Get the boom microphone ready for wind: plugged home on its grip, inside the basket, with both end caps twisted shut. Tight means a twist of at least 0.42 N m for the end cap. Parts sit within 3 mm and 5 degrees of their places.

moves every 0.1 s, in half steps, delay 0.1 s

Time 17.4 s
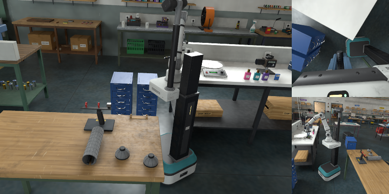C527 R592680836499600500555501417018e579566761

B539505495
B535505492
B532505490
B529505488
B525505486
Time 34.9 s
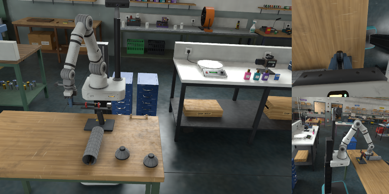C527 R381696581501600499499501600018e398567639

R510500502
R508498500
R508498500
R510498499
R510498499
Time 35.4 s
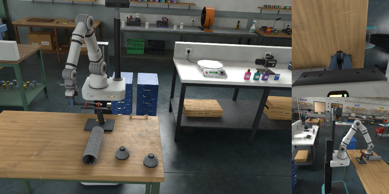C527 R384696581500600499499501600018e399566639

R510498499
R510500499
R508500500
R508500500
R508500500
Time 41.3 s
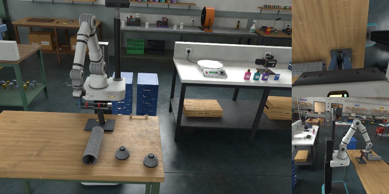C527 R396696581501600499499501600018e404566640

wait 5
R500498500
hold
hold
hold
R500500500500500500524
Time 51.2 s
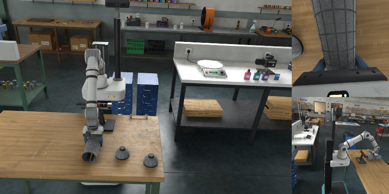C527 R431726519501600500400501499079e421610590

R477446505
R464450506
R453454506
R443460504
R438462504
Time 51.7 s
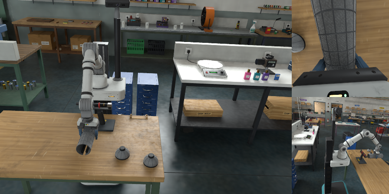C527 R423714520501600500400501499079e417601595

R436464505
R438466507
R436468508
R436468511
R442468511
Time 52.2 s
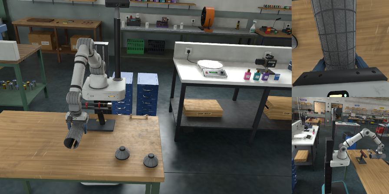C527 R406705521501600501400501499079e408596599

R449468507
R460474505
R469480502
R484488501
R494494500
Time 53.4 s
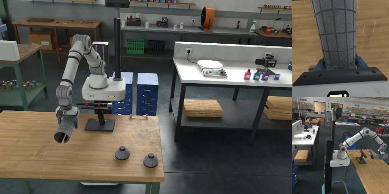C527 R394699523501600501400501495079e402592602

R463498519500470500500
R457498519500468500500
R456498520500468500500
R458496520500468500500
R461496520500468500500
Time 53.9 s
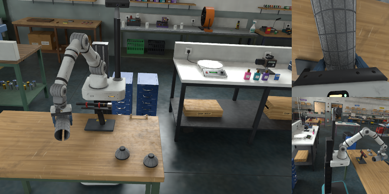C527 R384699528501600501405501469079e397590605

R460498519500466500500
R458498517500466500500
R458498517500466500500
R458498520500468500500
R460500521500468500500
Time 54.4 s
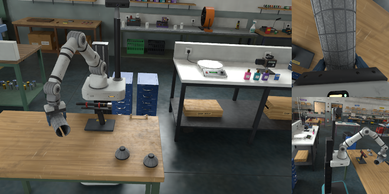C527 R375698532501600501417501445079e392588608

R464500526500466500500
R468500527501466501500
R471500530500466503500
R471500533499468501500
R471498539500468500500
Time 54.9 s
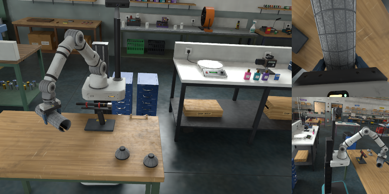C527 R365699539500600501439501421079e388586611

R472498540500466500500
R471498539500466500500
R472498537500466500500
R471496539500468500500
R471496539500468500500
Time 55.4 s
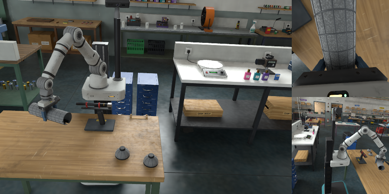C527 R357699549500600501466500406079e385582617

R471496539500468500500
R473500539503468500500
R476502542501472501500
R482500548500478500500
R486498558500488500500
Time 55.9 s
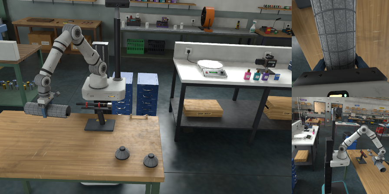C527 R350699559500600501493501400079e382579622

R492496565500494500500
R498498568
R505500569
R511500561
R517500544
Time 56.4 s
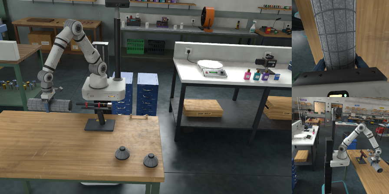C527 R349699576499600500500500400079e382574631

R526500525
R529498511
R521496502
hold
hold
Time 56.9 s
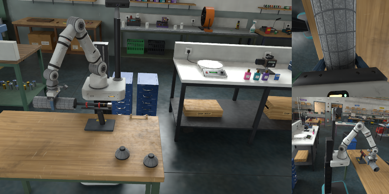C527 R354699582499600501500501400079e386571635

hold
hold
hold
R503500500500498500500
R507500499
R510500499
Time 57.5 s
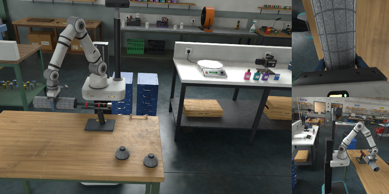C527 R355699582499600501500501400079e386571635

R510498499
R510498499
R510498499
R511498500
R511498500
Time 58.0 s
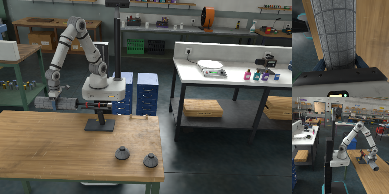C527 R357699581499600501500501400079e387571635

R511500500
R511500500
R511500500
R511498500
R511498500
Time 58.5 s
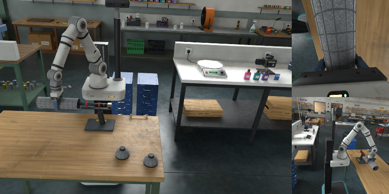C527 R360699581499600501500501400079e388570635

R510496502500498500500
R508496500
R508498500
R508500500
R508500500
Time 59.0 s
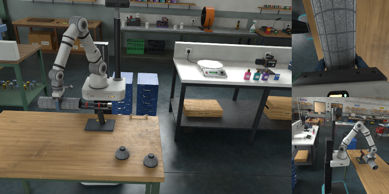C527 R363699581499600501501501400079e389570636

R508498500
R508498500
R510498499
R510498499
R510498499
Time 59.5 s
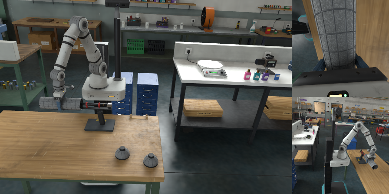C527 R365699581499600501501501400079e390569636

R508498500
R510500502
R510500502
R510500502
R510500502
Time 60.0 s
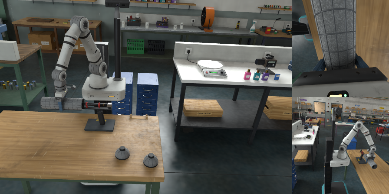C527 R368699581499600501501501400079e391569636

R511502500
R510502499
R508502500
R510500502
R510500502
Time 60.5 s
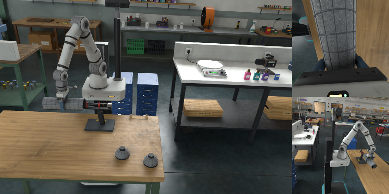C527 R370699581500600501501501400079e392569636

R510498502
R510500502
R511498500
R511498500
R510498499
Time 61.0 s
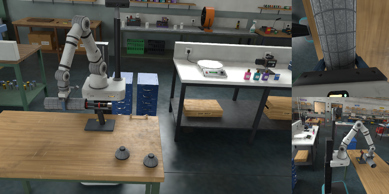C527 R373699581500600501501501400079e394569636

hold
hold
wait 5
R503500500
R506500500
R510500502
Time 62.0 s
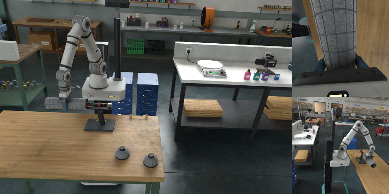C527 R374699581500600501501501400079e394568636

R513498502
R513498502
R513496502
R511496500
R513496499
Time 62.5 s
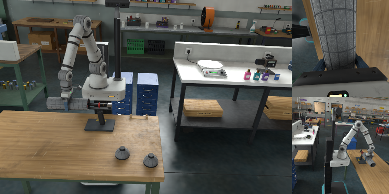C527 R377699582499600501501501400079e396568637

R514498500
R513498502
R513500502
R511500500
R513500499
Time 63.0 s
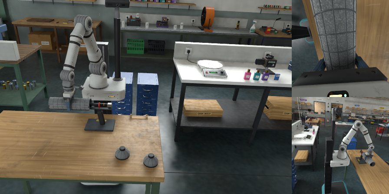C527 R380699582499600501501501400079e397568637

R513500499
R513500502
R511500503
R510500502
R510500502
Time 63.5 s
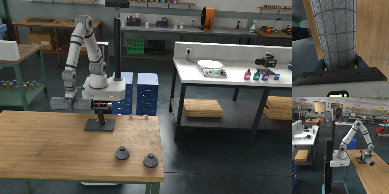C527 R383699582500600501501501400079e398567637

R511500500
R513500502
R513500502
R513502502
R513502502
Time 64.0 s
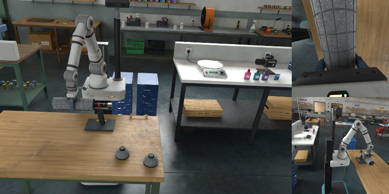C527 R386699582499600501501501400079e400567638

R514502500
R497500500
hold
hold
hold
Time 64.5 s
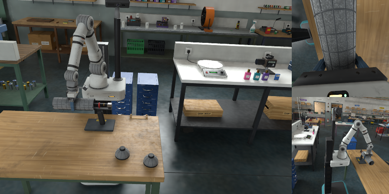C527 R387699582499600501501501400079e400567638

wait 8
R500500500
R504500499
R507498499
R513498499
R513498499
R511498500
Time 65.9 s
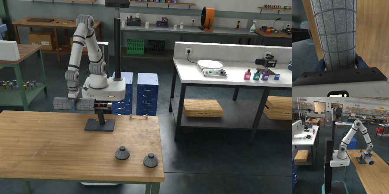C527 R388698581499600501501501400079e401567638

R511498500
R511498500
R511498500
R511498500
R511498500
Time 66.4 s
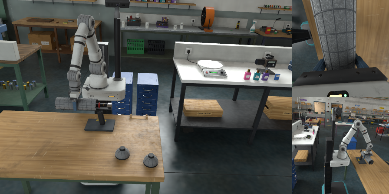C527 R391698581499600501501501400079e402567638

R510498502
R510498502
R511498500
R511498500
R511498500
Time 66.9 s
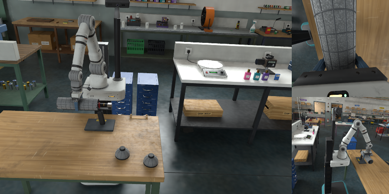C527 R393698582499600501501501400079e403567638

R511498500
R511498500500500497500
R511498500
R511498500
R511496500
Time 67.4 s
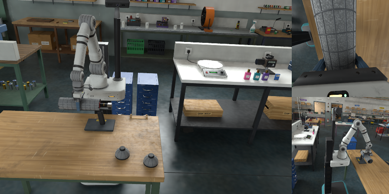C527 R397698582500600501501501400079e404567638

R511498500
R511498500
R510498502
R510498502
R511498500
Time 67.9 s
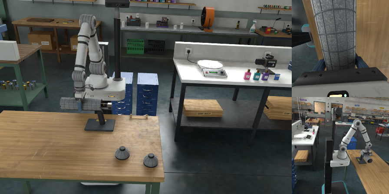C527 R399698582500600501501501400079e405566638

R510498499
hold
hold
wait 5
R503498500
R507498502
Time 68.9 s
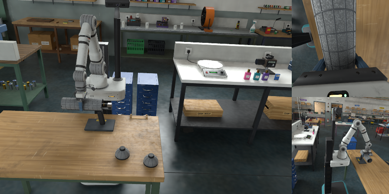C527 R401698582500600501501501400079e406566638

R510500502
R513500502
R513500502
R513500502
R513500502
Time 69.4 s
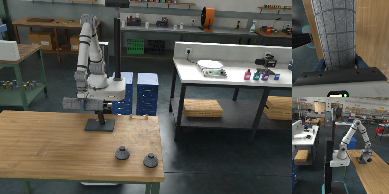C527 R403698582500600501501501400079e407566638

R511500500
R511500500
R511500500
R511500500
R513500499500500500500
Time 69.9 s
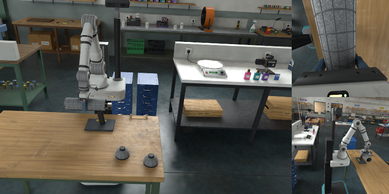C527 R406698582500600501501501400079e408566638

R514500500
R513500502
R511500503
R513500502
R513500502
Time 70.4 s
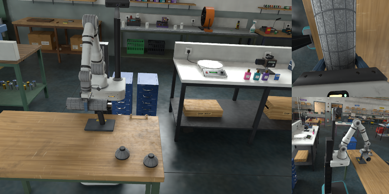C527 R409698582500600501501501400079e409566639

R513498502
R511498500
R510500502
R508500500
R510500499
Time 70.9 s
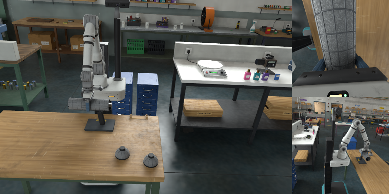C527 R412698582500600501501501400079e410566639

R513500499
R511500500
R510500499
R508500500
R508498500
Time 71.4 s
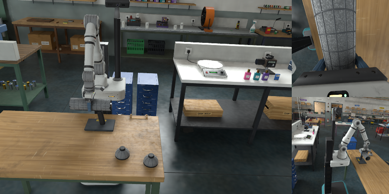C527 R415698582500600501501501400079e411566638

hold
hold
R500500500
hold
hold
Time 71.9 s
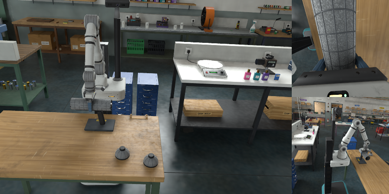C527 R416698582500600501501501400079e412566638

R503498500
R506498500
R506498500
R506500500
R506500500
R506500500
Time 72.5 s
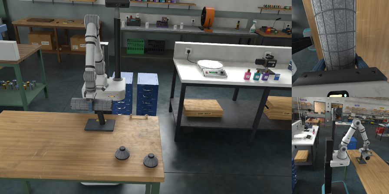C527 R417698582500600501501501400079e412566638

R506500500
R506498500
hold
R504500502
R504500502
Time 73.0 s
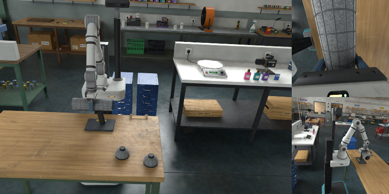C527 R418698582500600501501501400079e413566638

R506500503
R506500503
R504500502
R506500500
R506500500
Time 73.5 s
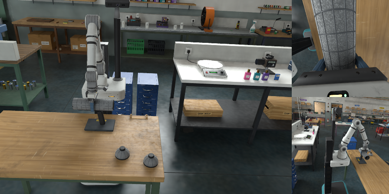C527 R419698582500600501501501400079e413566639

R506500500
R506500500
R506500500
R508500500
R511500500
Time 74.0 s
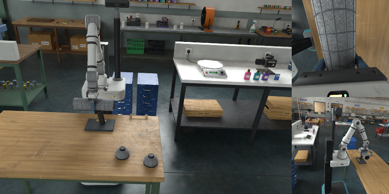C527 R420698582500600501501501400079e414566638

R501500501
hold
R500500500
hold
hold
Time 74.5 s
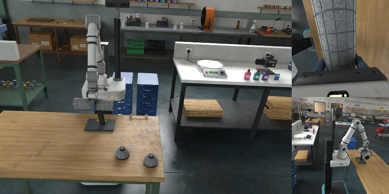C527 R420698582500600501501501400079e413566639

hold
hold
R503500500
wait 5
R506500500
hold
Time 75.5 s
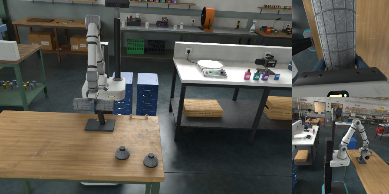C527 R420698582500600501501501400079e414566638

R508500500
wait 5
R506500500
hold
R503500500
R500500500
R499500501
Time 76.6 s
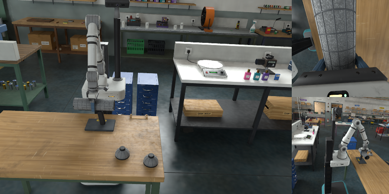C527 R420698582500600501501501400079e414566639

R496498501
R494500500
R494500500
hold
hold
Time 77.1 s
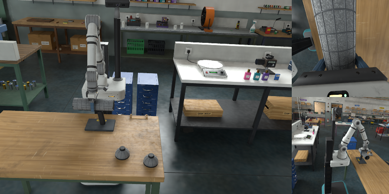C527 R420698582500600501501501400079e413566638

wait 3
R501500499
R504500499
R506500500
R504500502
R504500502
hold
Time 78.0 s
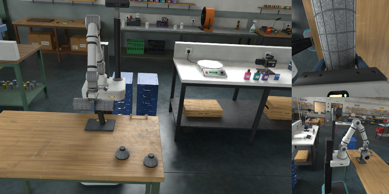C527 R420698582500600501501501400079e413566638

R503500500
hold
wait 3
R503502500500500500531
R500500500
hold
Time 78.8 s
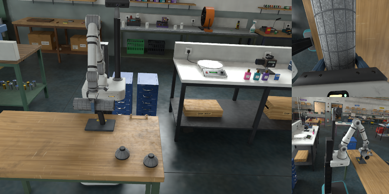C527 R420698582500600501501501400080e414566638

hold
hold
hold
hold
R500500500
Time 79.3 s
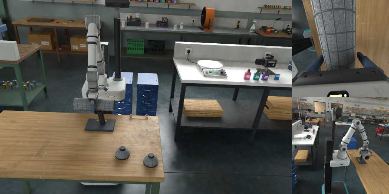C527 R420698582500600501501501400110e414566638

hold
hold
R500482500
R500462500
R499442499
R500430497
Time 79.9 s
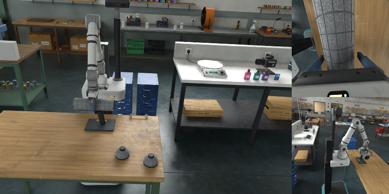C527 R420696582500600501501501400110e413565641

R503422494
R509422489
R521440475
R532460458
R543486440
